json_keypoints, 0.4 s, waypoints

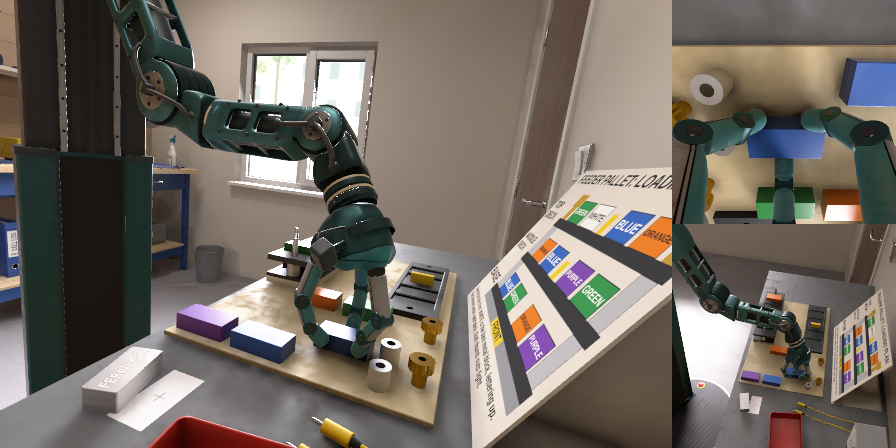R 543 141 32, 0 0 -100, -99 11 0, 41, tips 0 -27 153, 23 13 153, -29 17 153. Base. Camera 799 -158 235, -69 71 -17, 70 71 10
{"arm": {"points": [542.9, 140.0, 152.0, 573.3, 137.1, 32.0, 512.6, 143.9, 32.0], "thumb": [0.0, -26.9, 152.8], "index": [22.7, 13.1, 152.9], "middle": [-29.0, 16.7, 153.5]}, "base": [0.0, 0.0, 0.000]}

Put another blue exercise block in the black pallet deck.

{"arm": {"points": [541.0, 141.7, 166.9, 561.6, 139.8, 46.9, 520.6, 144.4, 46.9], "thumb": [0.0, -15.6, 148.0], "index": [9.7, 6.1, 145.9], "middle": [-11.0, 5.7, 145.5]}, "base": [-0.1, 0.0, 0.000]}
